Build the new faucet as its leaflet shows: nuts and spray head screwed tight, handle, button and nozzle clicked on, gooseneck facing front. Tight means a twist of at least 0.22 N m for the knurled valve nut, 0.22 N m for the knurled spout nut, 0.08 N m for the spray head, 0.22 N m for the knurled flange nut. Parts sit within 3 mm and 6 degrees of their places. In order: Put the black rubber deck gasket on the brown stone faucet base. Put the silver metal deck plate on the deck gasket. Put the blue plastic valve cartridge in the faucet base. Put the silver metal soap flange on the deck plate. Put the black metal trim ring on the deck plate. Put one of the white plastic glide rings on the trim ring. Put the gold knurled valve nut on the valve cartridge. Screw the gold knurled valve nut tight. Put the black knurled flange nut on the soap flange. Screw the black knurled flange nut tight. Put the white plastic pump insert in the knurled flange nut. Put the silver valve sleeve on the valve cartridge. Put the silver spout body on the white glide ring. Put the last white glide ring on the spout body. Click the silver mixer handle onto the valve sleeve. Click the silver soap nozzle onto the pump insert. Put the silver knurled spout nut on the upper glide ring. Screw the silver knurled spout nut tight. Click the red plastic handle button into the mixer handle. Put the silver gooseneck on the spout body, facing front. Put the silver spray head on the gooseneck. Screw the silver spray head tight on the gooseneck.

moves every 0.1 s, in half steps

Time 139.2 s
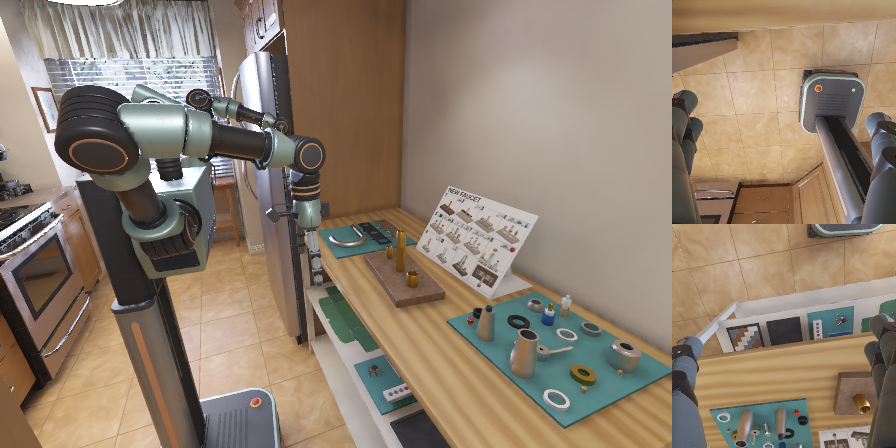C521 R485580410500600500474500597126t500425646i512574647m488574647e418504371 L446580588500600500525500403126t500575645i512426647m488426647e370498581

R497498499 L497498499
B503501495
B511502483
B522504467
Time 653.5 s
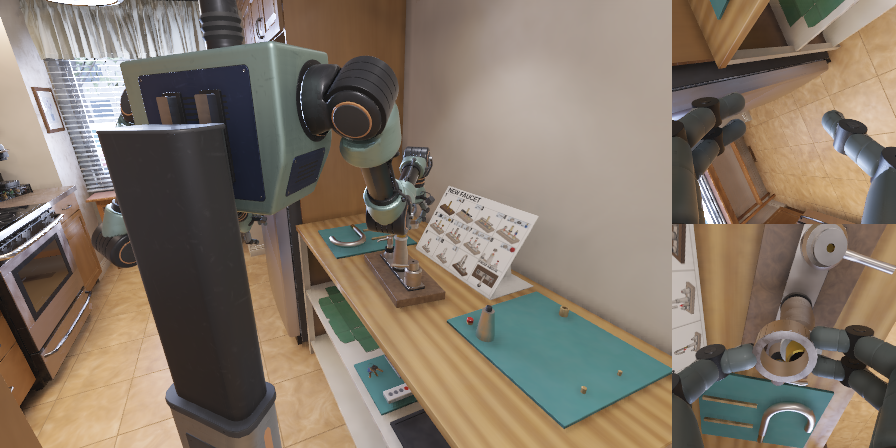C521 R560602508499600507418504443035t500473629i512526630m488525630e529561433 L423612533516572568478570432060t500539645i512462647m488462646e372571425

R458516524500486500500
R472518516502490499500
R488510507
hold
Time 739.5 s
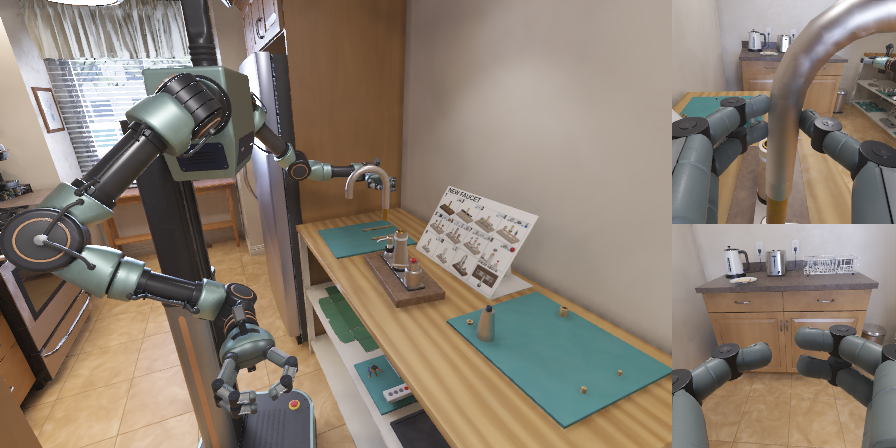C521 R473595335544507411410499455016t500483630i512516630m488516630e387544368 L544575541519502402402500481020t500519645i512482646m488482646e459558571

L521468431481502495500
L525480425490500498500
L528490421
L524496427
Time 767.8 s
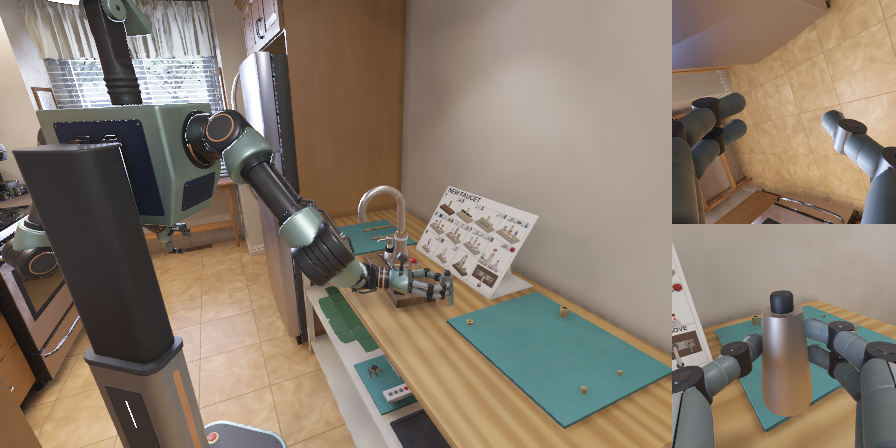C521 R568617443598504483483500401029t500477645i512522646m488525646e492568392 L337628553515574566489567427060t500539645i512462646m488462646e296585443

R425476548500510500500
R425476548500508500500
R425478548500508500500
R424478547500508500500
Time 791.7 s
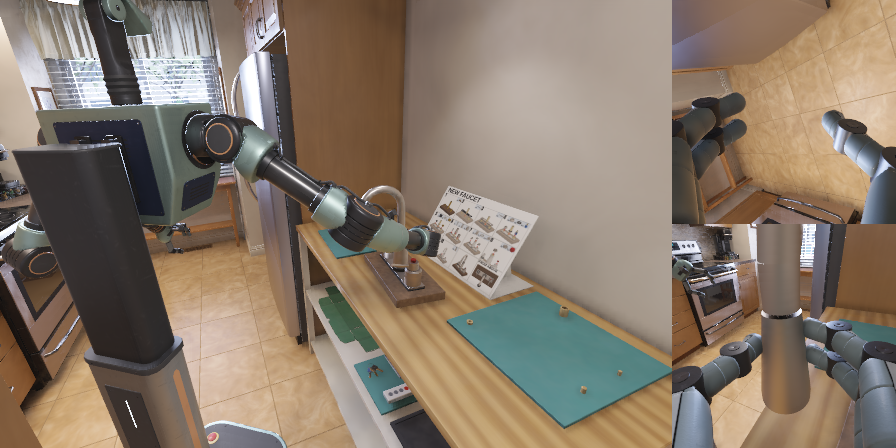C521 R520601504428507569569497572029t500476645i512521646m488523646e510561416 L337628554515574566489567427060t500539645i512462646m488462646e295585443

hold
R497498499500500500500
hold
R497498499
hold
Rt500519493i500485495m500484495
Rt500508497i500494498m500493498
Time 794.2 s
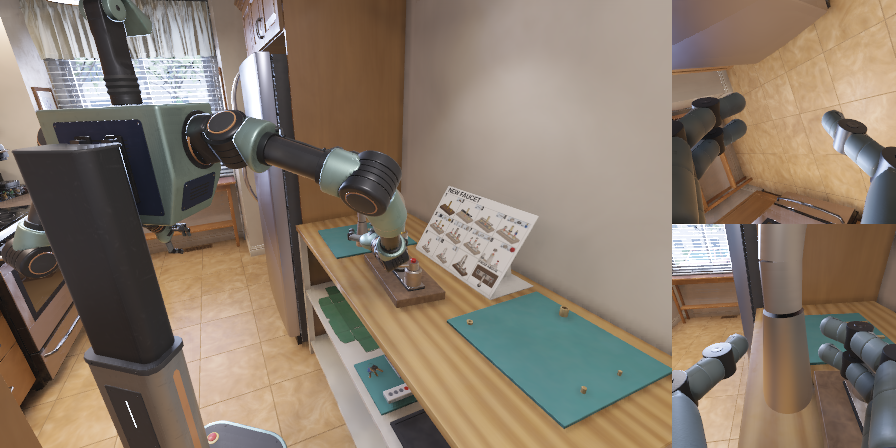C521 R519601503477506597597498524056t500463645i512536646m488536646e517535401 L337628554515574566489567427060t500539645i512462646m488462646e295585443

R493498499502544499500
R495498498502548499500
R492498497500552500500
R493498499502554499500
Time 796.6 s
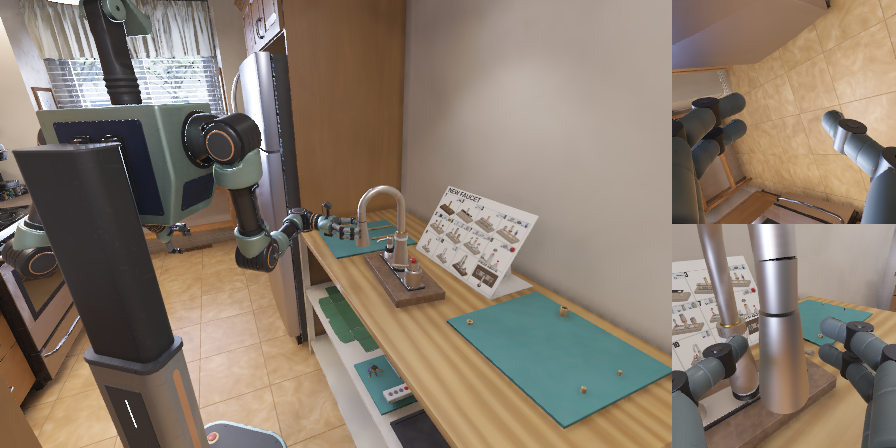C521 R517601505591504459459500409056t500463645i512536646m488536646e444594450 L337629554515574565489567427060t500539645i512462646m488462646e295585443

R502498499503528501500
hold
hold
R501498497500500500500
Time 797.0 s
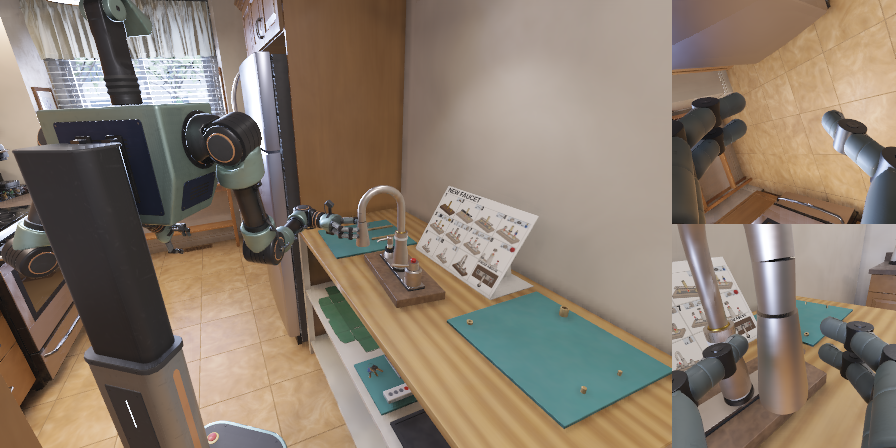C521 R517601505587505451451501413056t500463645i512536646m488536646e447592457 L337628554515574565489567427060t500539645i512462646m488462646e295585443

hold
hold
R502498499t500505500i500495500m500495500
R504498500
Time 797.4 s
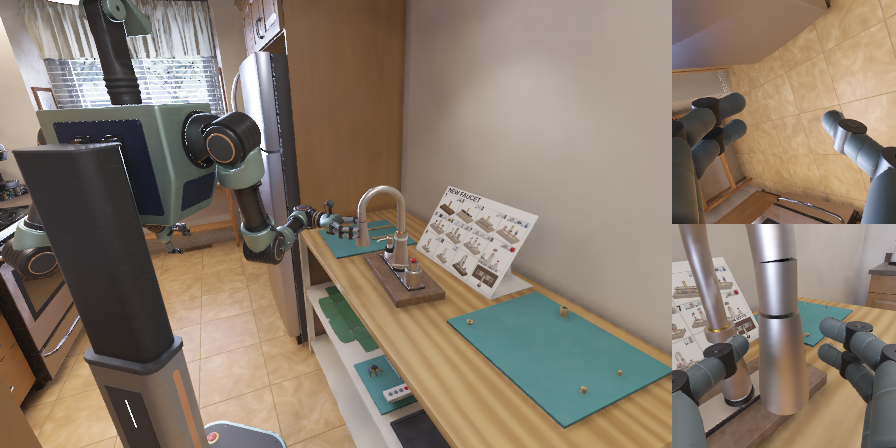C521 R517601505587505451451501413052t500465645i512534647m488534646e448592457 L337628554515574565489567427060t500539645i512462646m488462646e295585443

Ri500495500
Rt500504500i500495500m500495500
Rt500504500i500495500m500495500
Rt500504500i500495500
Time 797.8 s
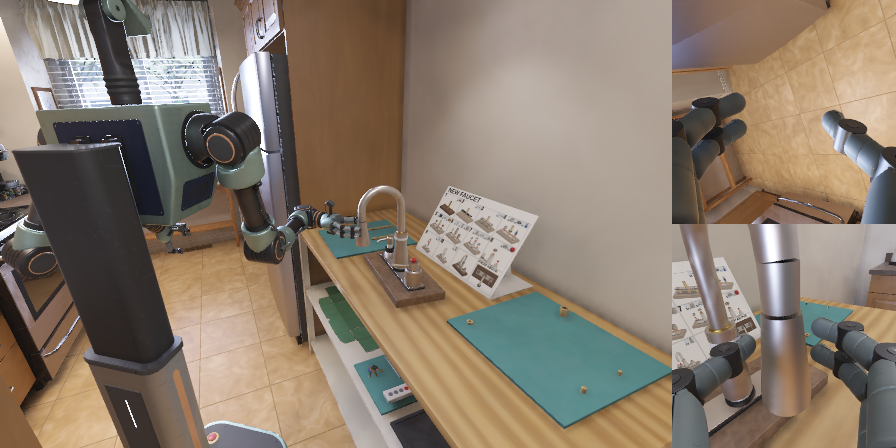C521 R518601505587505451451501413043t500469645i512529647m488529646e448592457 L337628554515574566489567427060t500539645i512462646m488462646e295585443

Rt500504500i500495500m500495500
Rt500504500i500495500m500495500
Rt500504500i500495500
Rt500504500i500495500m500501500
Rt500499500i500495500m500501500
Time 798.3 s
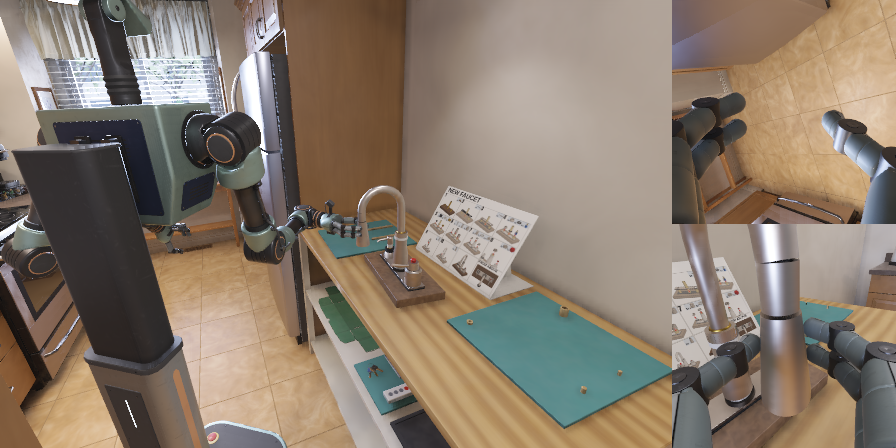C521 R518601505587505451451501413033t500474645i512523647m488525647e448592457 L337628554515574565489567427060t500539645i512462646m488462646e295585443

Rt500500501i500499500m500499500
Rt500509498i500493498m500492498
R499500498500498500500t500518494i500487495m500485496
R499498498500490500500t500524490i500482493m500481494
R498498496500480500500
R497498493500472500500i500481493m500481494
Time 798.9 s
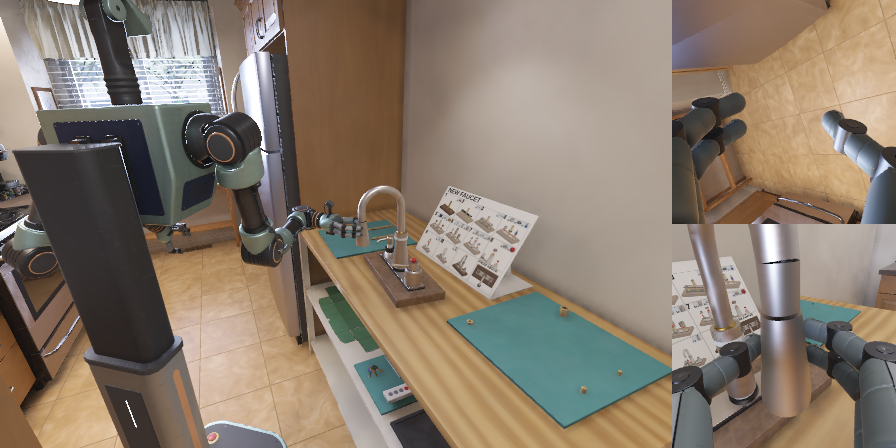C521 R518601506590505458458501409029t500476645i512521646m488524646e446593453 L337628554515574565489567427060t500539645i512462646m488462646e295585443

R496500491500464500500
R496500491497460499500
R496500491497460499500
R499500492500460500500
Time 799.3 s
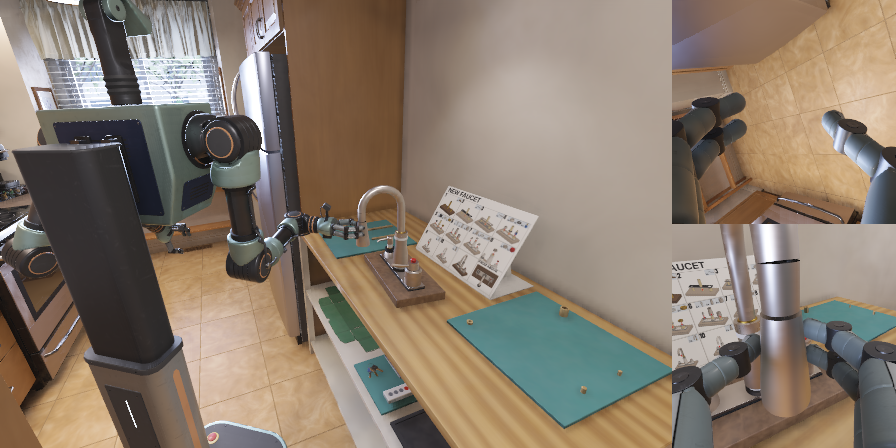C521 R518601505598504483483500401029t500476645i512521646m488523646e440595438 L337628554515574565489567427060t500539645i512462646m488462646e295585443

R499500492500460500500
R499500492499460498500
R501500491499460498500
R501500491500460500500
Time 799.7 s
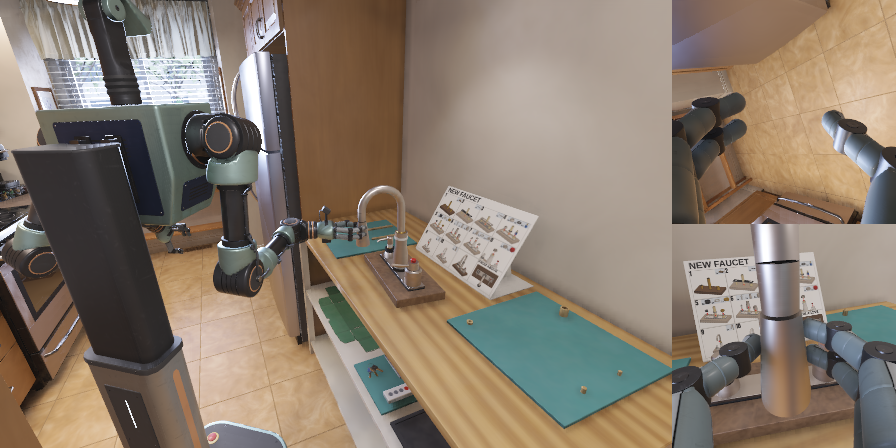C521 R518601505599504511511500401029t500476645i512521646m488523646e439595422 L337628554515574565489567427060t500539645i512462646m488462646e295585443

R501498491498460501500
R501498491500460500500
R501498491499460498500
R503500492499460498500
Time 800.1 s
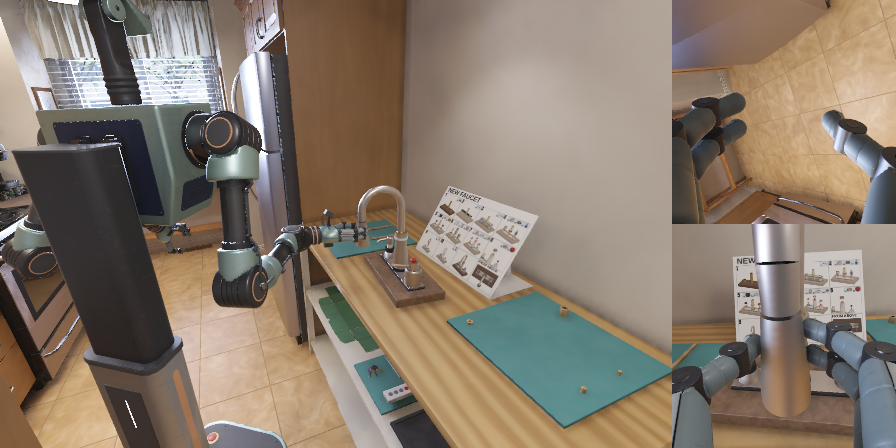C521 R518601504592504539539499408029t500476645i512521646m488523646e447591404 L337628554515574565489567427060t500539645i512462646m488462646e295585443

R503500492500460500500
R501498493500460500500
R504498494499462498500
R504498494499462498500
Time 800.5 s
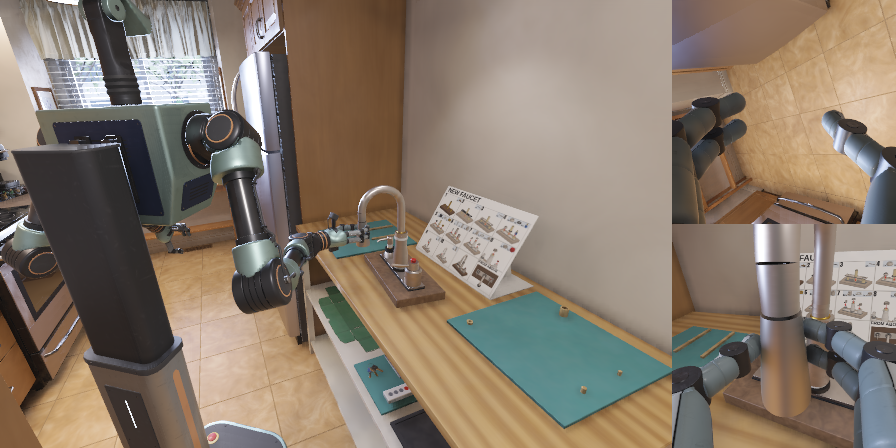C521 R518601504577504563564499423029t500476645i512520646m488523646e465581390 L337628553515574566489567427060t500539645i512462646m488462646e295585443

R504498494500460500500
R504498494498460501500
R504498494497460499500
R505498496499462498500
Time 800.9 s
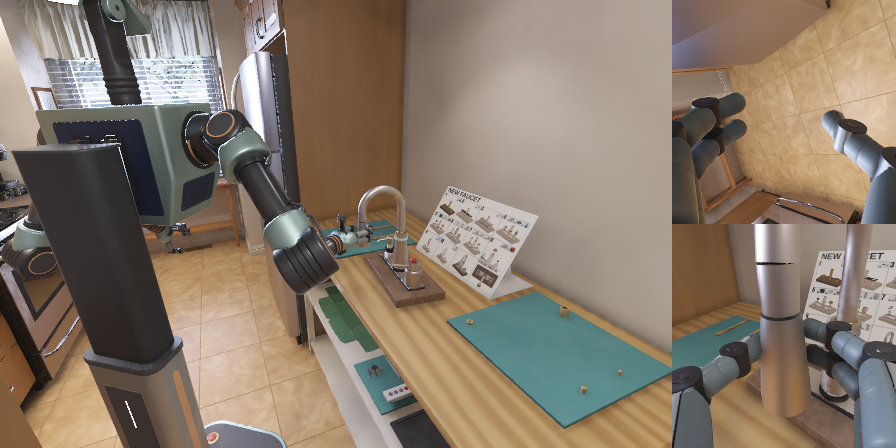C521 R519601503556505583583498444029t500476645i512521646m488523646e489563383 L337628553515574566489567427060t500539645i512462646m488462646e295585443

R505498496500462500500
R505498496500462500500
R506500498500460500500
R504500498500460500500
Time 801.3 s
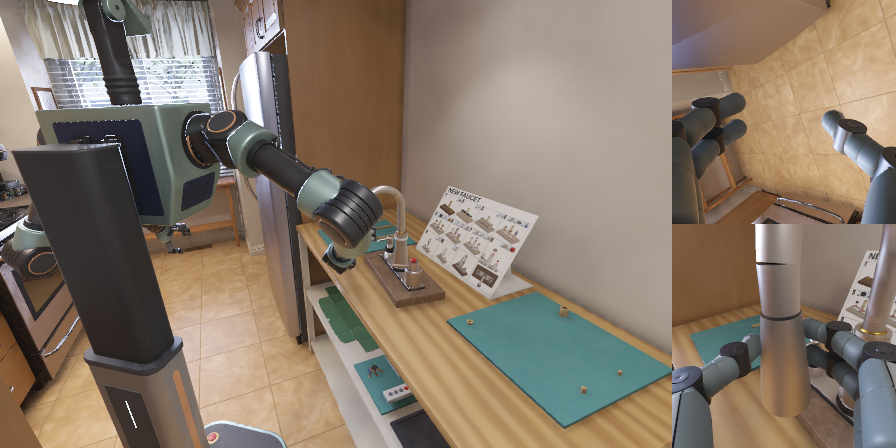C521 R519601503530505595595497470029t500476645i512520646m488523646e508543390 L337628553515574566489567427060t500539645i512462646m488462646e295585443

R504498498500462500500
R504498500500462500500
R506498500500462500500
R506498500499462498500
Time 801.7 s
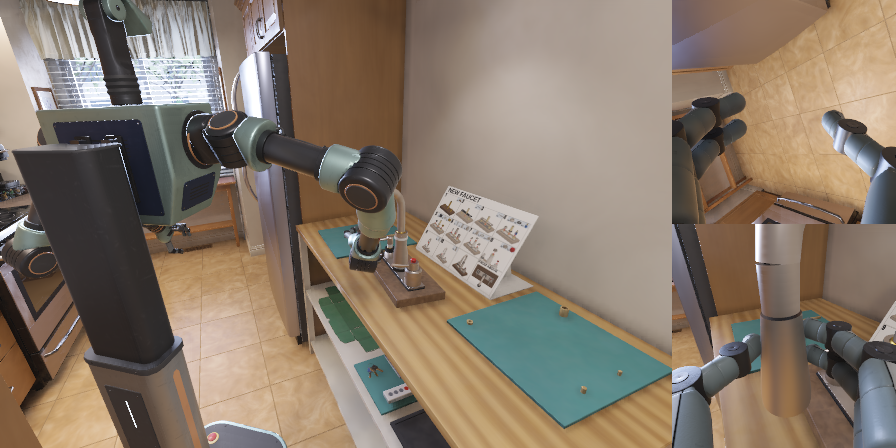C521 R519601503502505600600498498028t500476645i512520646m488523646e517532400 L337628553515574566489567427060t500539645i512462646m488462646e295585443

R506496500499462498500
R506496500500462500500
R506496500500462500500
R504498498500462500500
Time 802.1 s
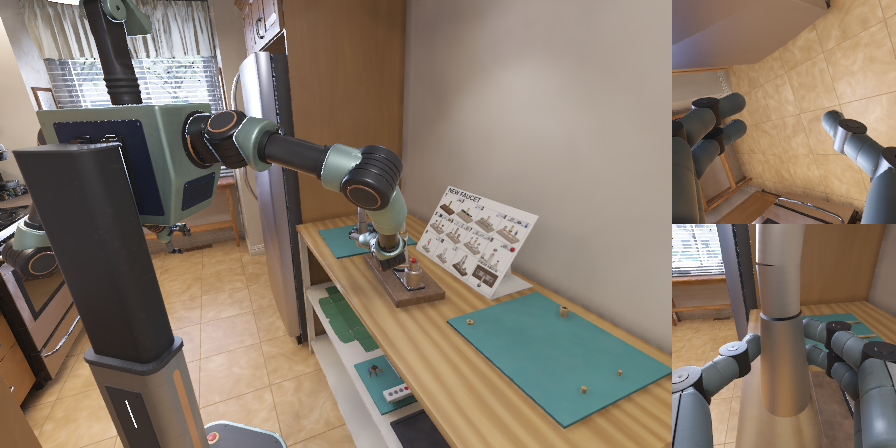C521 R520600503474506596596497526028t500476645i512520646m488523646e517534401 L337628554515574565489567427060t500539645i512462646m488462646e295585443

R504498498500460500500
R503498501500460500500
R503498503499460498500
R502498506499462498500
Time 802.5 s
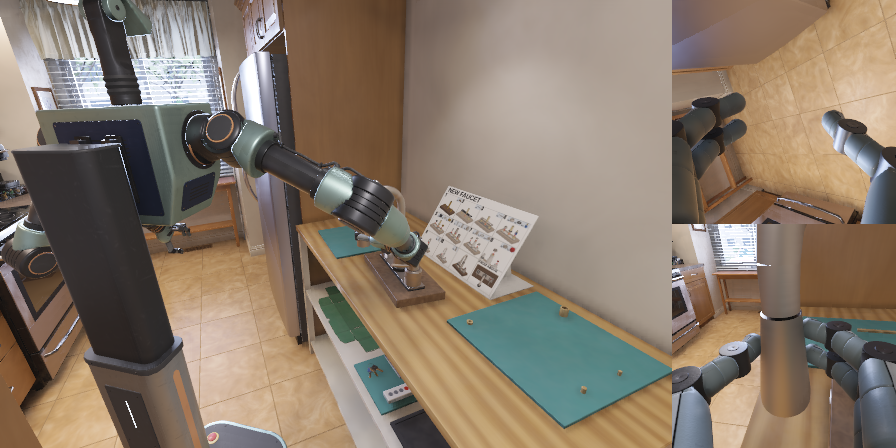C521 R520600503447507585585497553028t500476645i512520646m488523646e513548403 L337628553515574566489567427060t500539645i512462646m488462646e295585443

R502498504499462498500
R502498504500468500500
R502498504500474500500
R501498502500486500500i500483494
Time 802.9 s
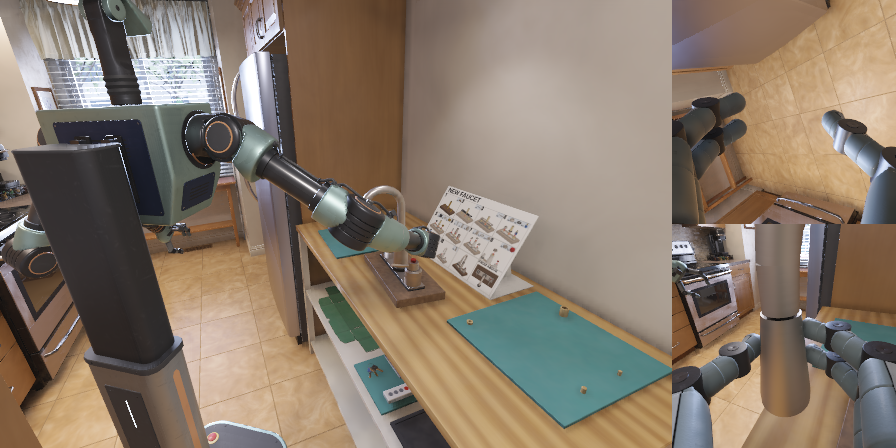C521 R520600503429507570570497571028t500476645i512520646m488522646e510559414 L337628554515574566489567427060t500539645i512462646m488462646e295585443

hold
R499498498
hold
Rt500517494i500487496m500486495
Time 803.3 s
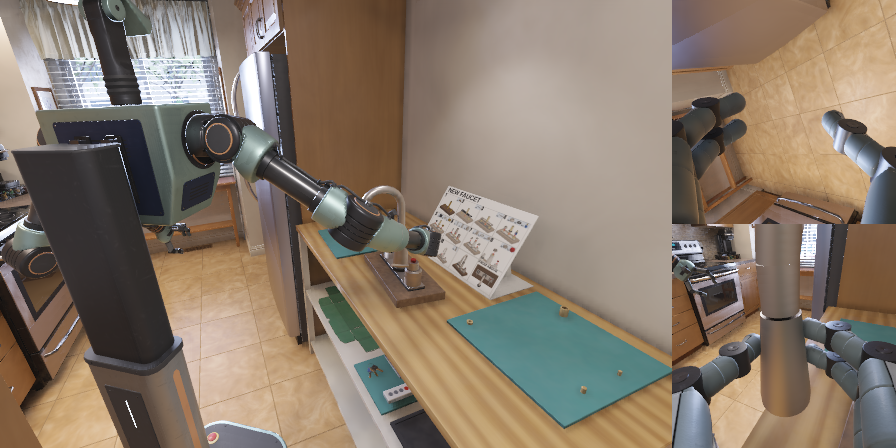C521 R520600503428507569569497573028t500476645i512520646m488522646e510560415 L337628553515574566489567427060t500539645i512462646m488462646e295585443

Rt500506499i500495499m500495499
Rt500499500i500501500m500501500
Rt500498500i500502500m500502500
Rt500497500i500503500m500503500
Rt500497500i500504500m500504500
Rt500488500i500513500m500511500
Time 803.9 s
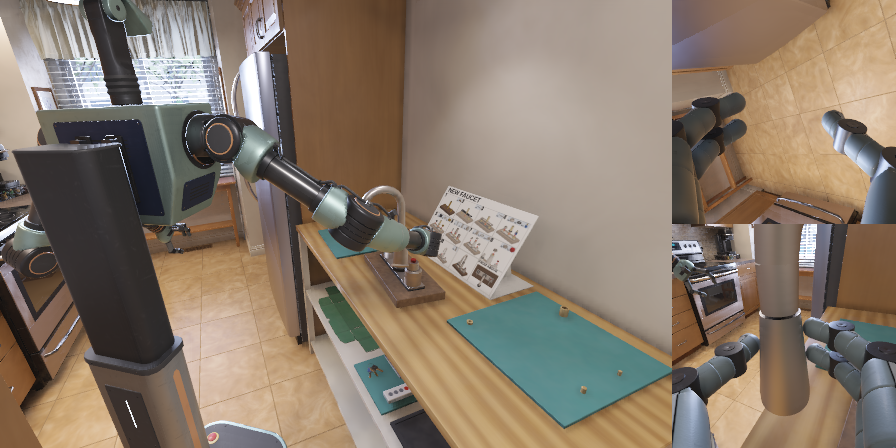C521 R521601503428507569569497572036t500472645i512523647m488526647e510560415 L337628554515574566489567427060t500539645i512462646m488462646e295585443

Rt500490500
Rt500494500i500510500
hold
hold
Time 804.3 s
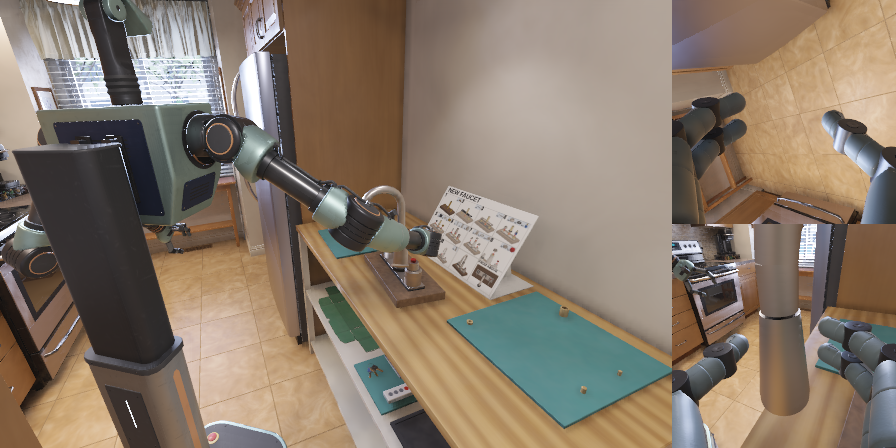C521 R521601503428507569569497572055t500463645i512535647m488535646e510560415 L337628554515574566489567427060t500539645i512462646m488462646e295585443

R497498497500512500500
R494498496500526500500
R492496492502538499500
R492496492503544501500
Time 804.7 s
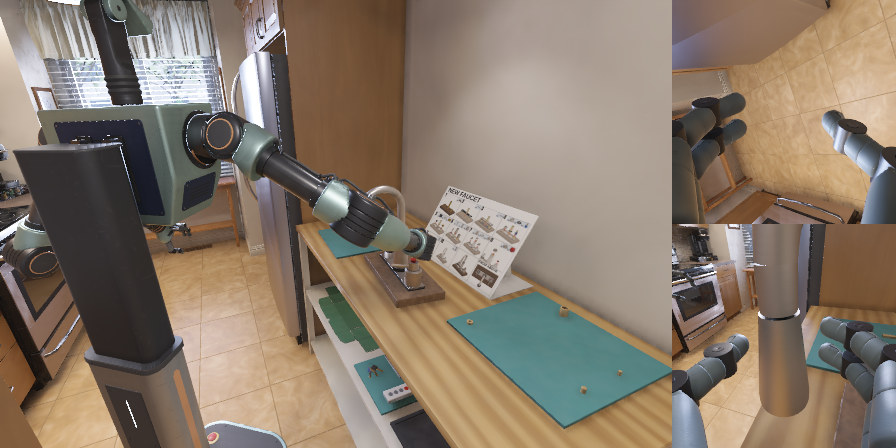C521 R520600503440507579580497561055t500463645i512536647m488536646e511553406 L337628554515574565489567427060t500539645i512462646m488462646e295585443

R493498494503544501500
R492498497500542500500
R493498499500540500500
R493498499501540502500
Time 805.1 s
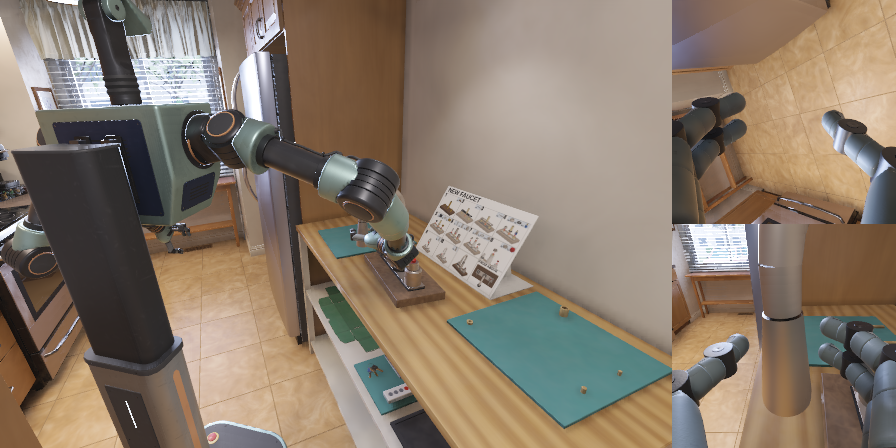C521 R520600503466507594594497534055t500463645i512536647m488536646e516537401 L337628553515574566489567427060t500539645i512462646m488462646e295585443

R495498498503540501500
R495498498502544499500
R495498498502550499500
R493498499500554500500
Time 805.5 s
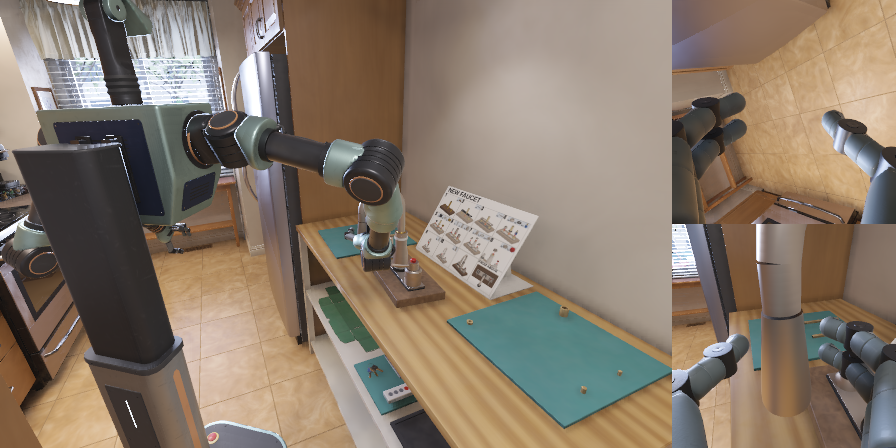C521 R519601503497506600600497503055t500463645i512536647m488536646e518530402 L337628554515574566489567427060t500539645i512462646m488462646e295585443

R493498499500554500500
R493498499502552499500
R493498499502552499500
R491498499502552499500
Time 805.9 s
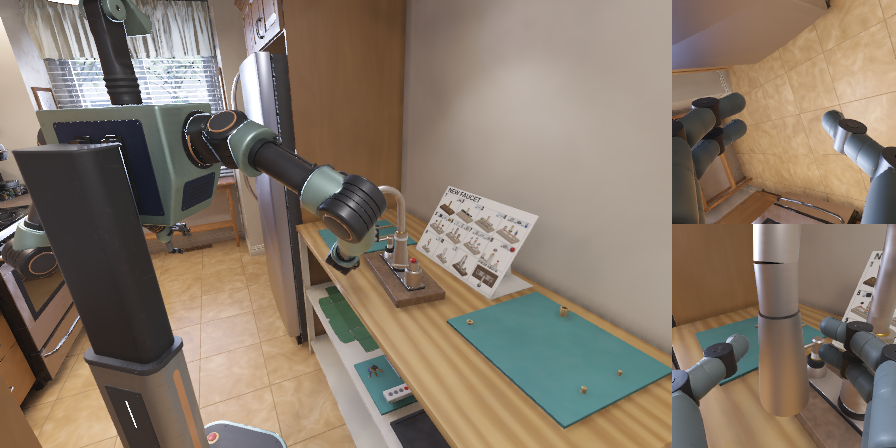C521 R519601502535505594594498465055t500463645i512536647m488536646e505546388 L337628553515574566489567427060t500539645i512462646m488462646e295585443

R490498502500552500500
R492498506500552500500
R493498505500552500500
R493500505500552500500
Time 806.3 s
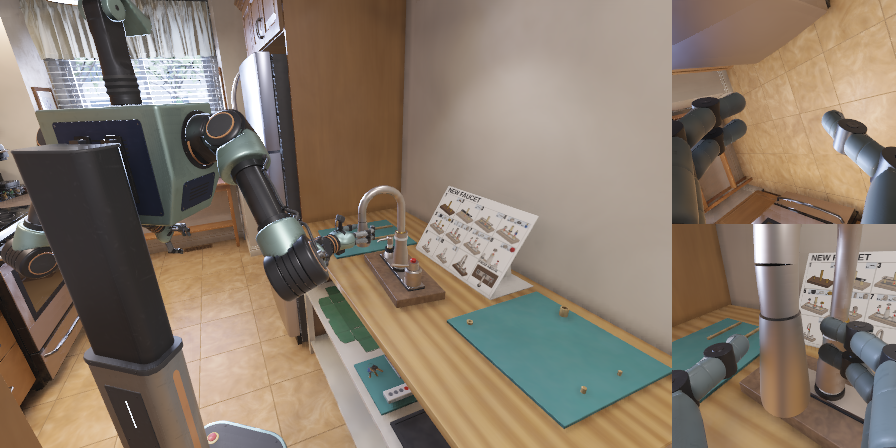C521 R519600503567504574574499433055t500463645i512536647m488536646e477572385 L337628553515574566489567427060t500539645i512462646m488462646e296585443

R495500504500552500500
R496500506500552500500
R496500506500552500500
R498500505500552500500
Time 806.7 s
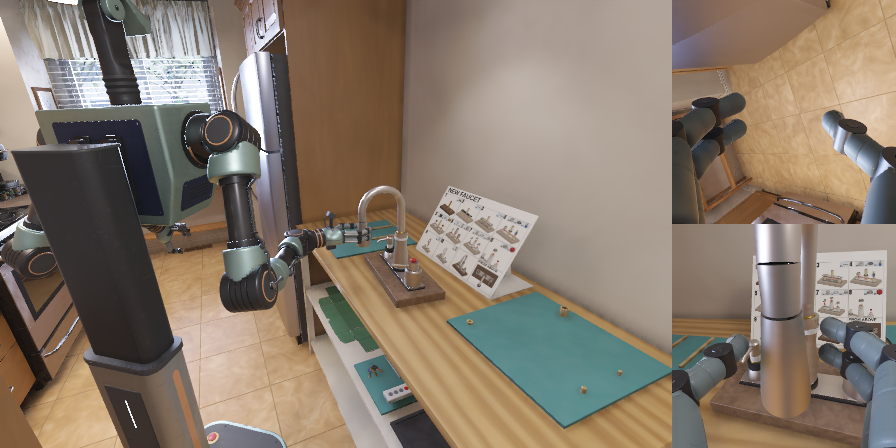C521 R518601503590504544544499410055t500463645i512536647m488536646e450589400 L337628553515574566489567427060t500539645i512462646m488462646e296585443

R498500505503552501500
R498500505503552501500
R499500507501552502500
R500500506500552500500
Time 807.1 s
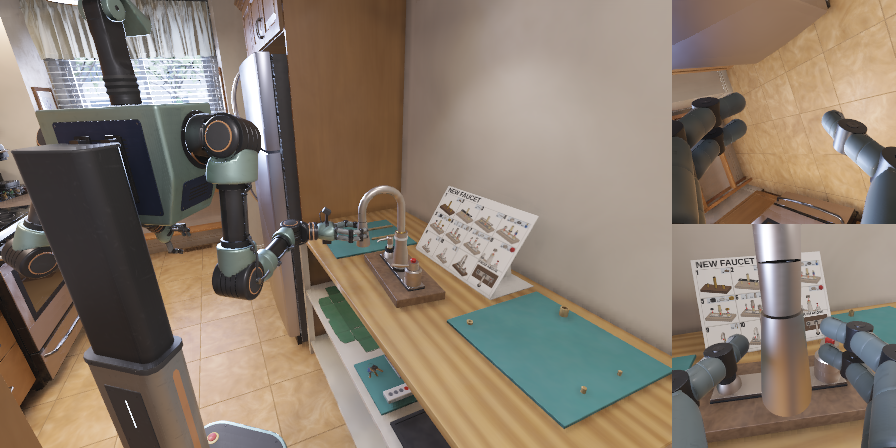C521 R518601504600504508508500400055t500463645i512536647m488536646e439595423 L337628554515574566489567427060t500539645i512462646m488462646e296585443

R502500506500552500500
R502500506503552501500
R502498504503552501500
R502498504503550501500
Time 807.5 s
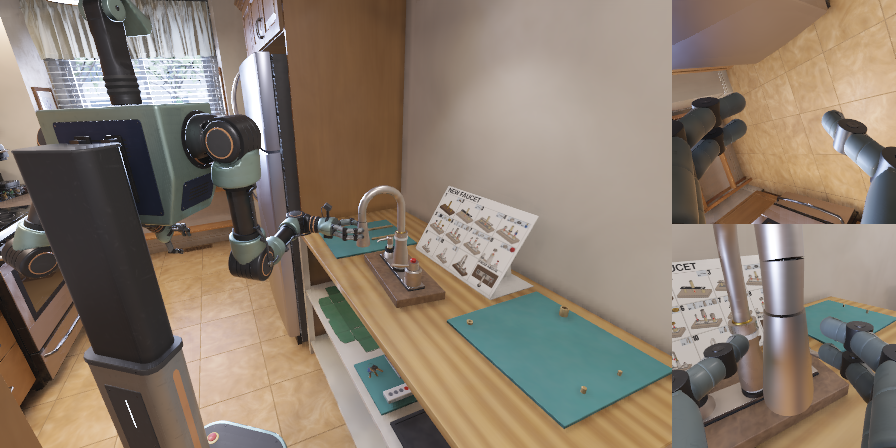C521 R518601504597504476476501403055t500463645i512536647m488536646e443595444 L337628554515574565489567427060t500539645i512462646m488462646e295585443

R503496501501542502500
R502498499501528502500
R501498497
hold
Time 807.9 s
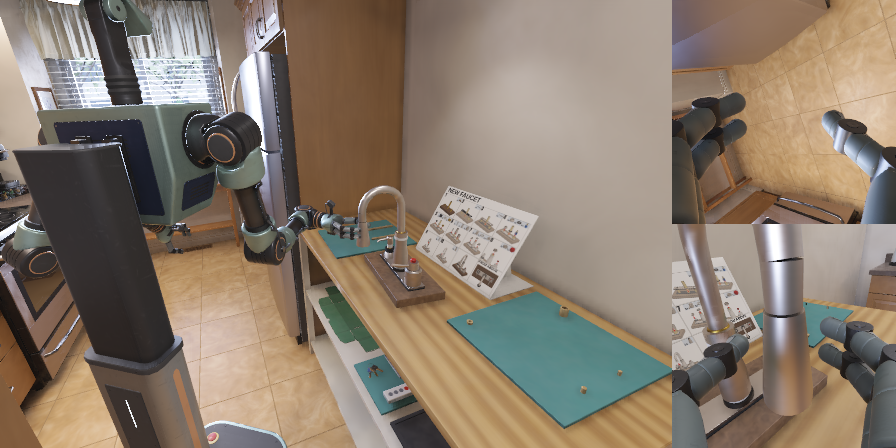C521 R518601505587505451451501413055t500463645i512536647m488536646e448592456 L337629554515574565489567427060t500539645i512462646m488462646e295585443

R500498496500500500500
hold
hold
Rt500505500i500495500m500495500
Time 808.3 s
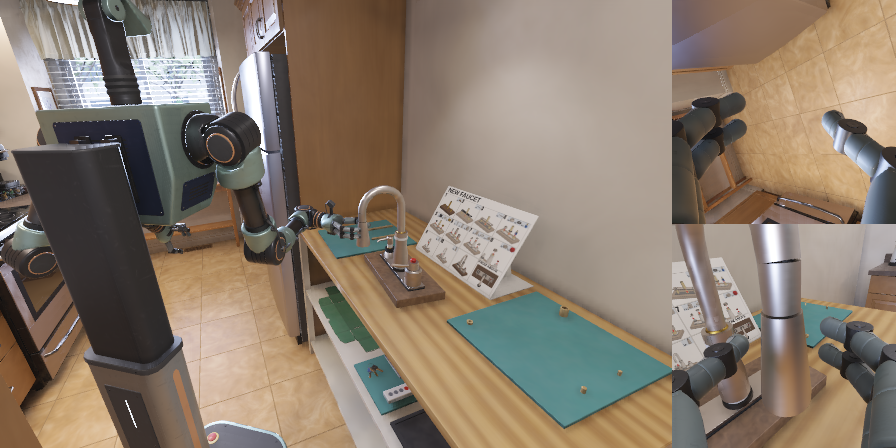C521 R518601504587505451451501413055t500463645i512536647m488536646e448592456 L337628554515574566489567427060t500539645i512462646m488462646e295585443

R500498500
Rt500505500i500495500m500495500
Rt500503500
Rt500510498i500493499m500493499
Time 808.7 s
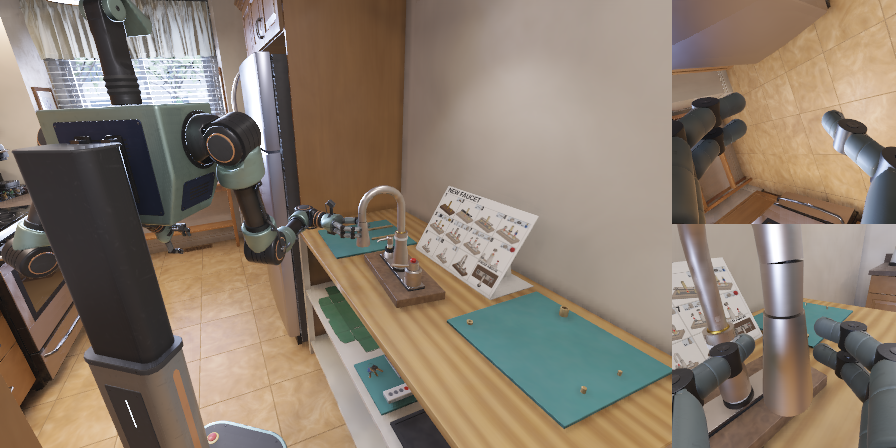C521 R518601505587505451451501413045t500468645i512531647m488531647e448592456 L337628554515574565489567427060t500539645i512462646m488462646e295585443

Rt500503500i500497500m500498500
Rt500508499i500493499m500493499
Rt500503501i500496500m500496500
Ri500496501
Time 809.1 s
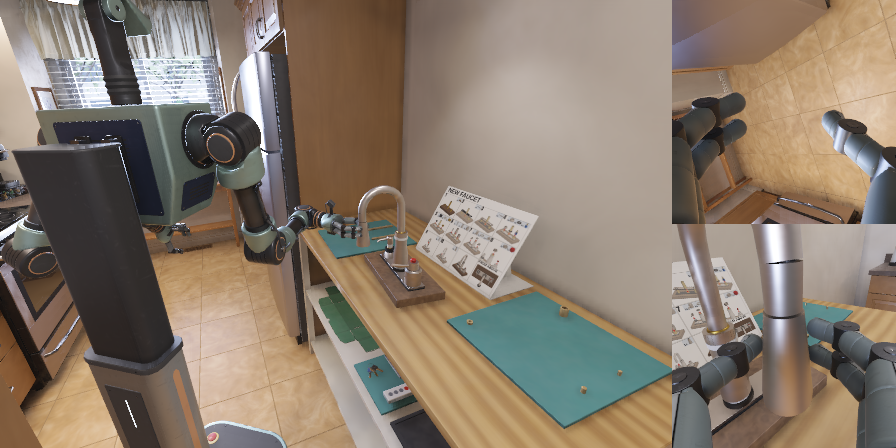C521 R518601505587505451451501413034t500475645i512526646m488527646e448592456 L337628554515574565489567427060t500539645i512462646m488462646e295585443

Rt500498501i500496501m500501501
Ri500495500m500501500
Rt500503499i500498499m500498499
R503500497500494500500t500513496i500491497m500491498
R503498497500486500500t500519494i500487496m500486497
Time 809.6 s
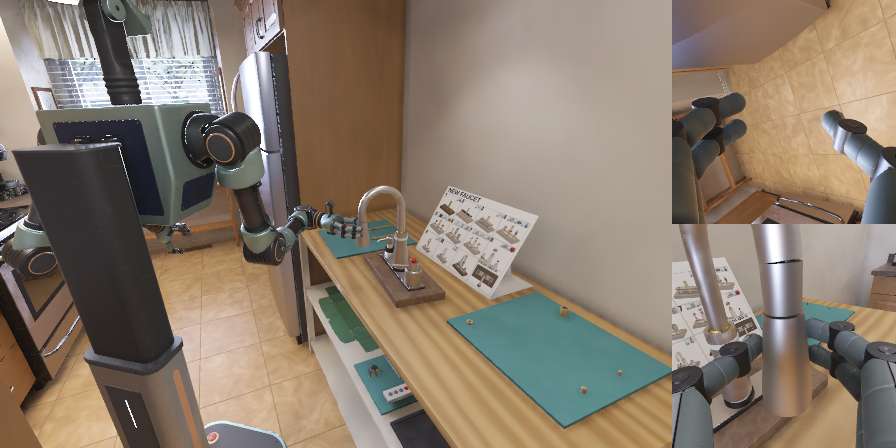C521 R518601505588505454454501411031t500477645i512523647m488526646e448592456 L337628554515574565489567427060t500539645i512462646m488462646e295585443

R500498494500476500500i500486495
R497498493500466500500t500517494i500485495m500485496
R497498493500460500500i500484495
R499498492499460498500t500520492i500483494m500484495
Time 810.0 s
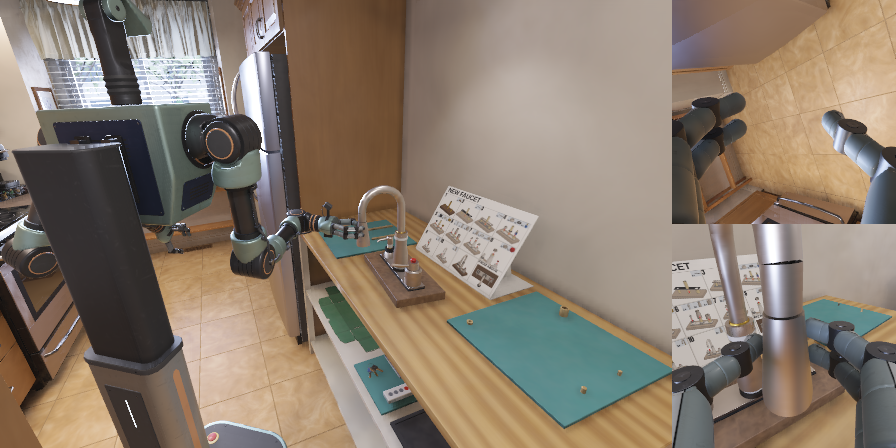C521 R518601504597505476476501403029t500477645i512522646m488525646e442595444 L337628554515574565489567427060t500539645i512462646m488462646e295585443

R499500492499460498500t500522491i500482494m500482494
R499500492499462498500
R500500494500460500500
R501500493500460500500
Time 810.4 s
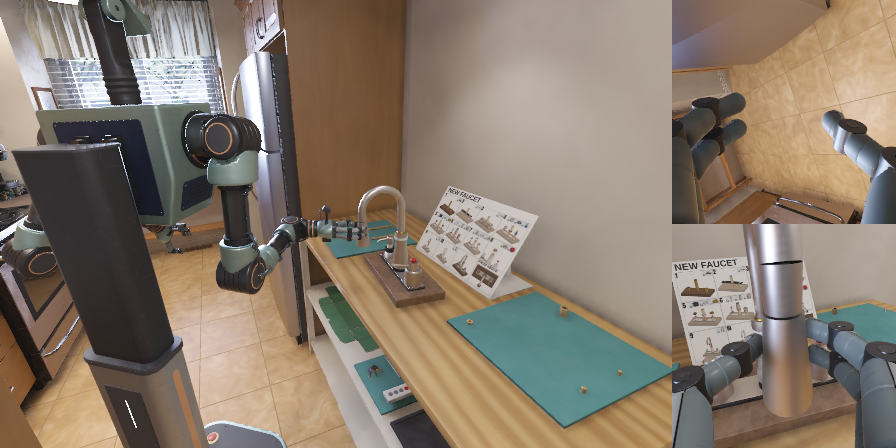C521 R518601504600505505505500400029t500477645i512522646m488525646e439595427 L337628554515574565489567427060t500539645i512462646m488462646e295585443

R501500491500460500500
R503500492499460498500
R503500492497460499500
R501500493497460499500
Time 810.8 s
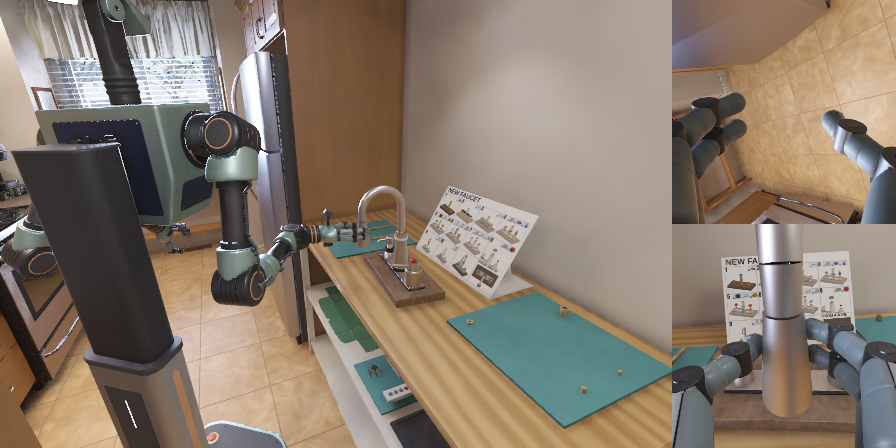C521 R518601504594504533533499406029t500477645i512522646m488525646e443593410 L337628554515574566489567427060t500539645i512462646m488462646e295585443

R504498494500462500500
R504498494500462500500
R504498494500460500500
R506498493500460500500
